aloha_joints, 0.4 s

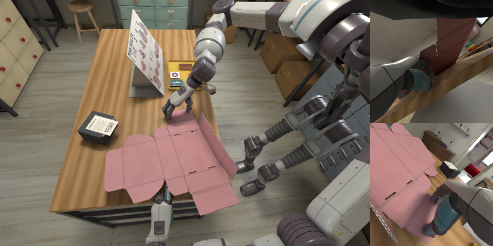R joints 70 66 -67 128 33 -65 61, 598 -235 843, 0 0 -100, 99 13 0, 79, tips 21 8 153, 30 108 155, 6 109 154. L joints 73 26 -43 47 132 -94 -100, 760 127 820, -18 -73 -66, 16 64 -75, 0, tips 44 -96 117, 40 -136 149, 8 -50 80. Torso joints 457. Base. Camera 774 295 1574, -21 -52 -83, -96 29 6
[1.271, 0.450, -0.752, 0.816, 2.296, -1.643, -1.751, 0.00, 0.044, -0.096, 0.117, 0.040, -0.136, 0.149, 0.008, -0.050, 0.080, 1.230, 1.152, -1.172, 2.240, 0.578, -1.127, 1.057, 0.67, 0.021, 0.008, 0.153, 0.030, 0.108, 0.155, 0.006, 0.109, 0.154, 0.457, 0.000, 0.000, 0.000]

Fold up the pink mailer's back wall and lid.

[1.270, 0.442, -0.756, 0.798, 2.284, -1.655, -1.767, 0.00, 0.045, -0.096, 0.117, 0.039, -0.135, 0.150, 0.008, -0.050, 0.080, 1.246, 1.158, -1.157, 2.261, 0.604, -1.155, 1.051, 0.69, 0.021, 0.007, 0.153, 0.030, 0.108, 0.155, 0.006, 0.110, 0.154, 0.457, 0.000, 0.000, 0.000]
